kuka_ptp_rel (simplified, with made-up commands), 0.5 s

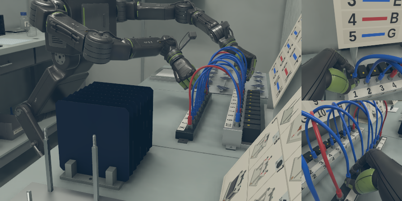R joints 73 9 -88 85 19 -93 145, 610 4 67, 56 29 -78, 53 -84 6, 0, tips 16 37 124, 16 58 126, 6 45 63, -10 43 56, -22 42 50. L joints 91 30 -106 67 66 -30 92, 718 126 102, 24 -58 -78, -93 -38 -1, 0, tips 17 -36 124, 18 -56 126, 7 -45 62, -10 -43 56, -22 -42 51. Torso joints 371. Base. Camera 1102 -1060 391, -53 79 -31, 83 56 2

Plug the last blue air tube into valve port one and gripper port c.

R: SET_thumb({thumb_x 0.0, thumb_y 1.9, thumb_z -0.1})
R: SET_index({index_x 0.2, index_y -1.2, index_z -0.1})
L: PTP_REL {A1 -1.14, A2 0.84, A3 0.17, A4 2.09, A5 -7.30, A6 0.80, A7 5.54}
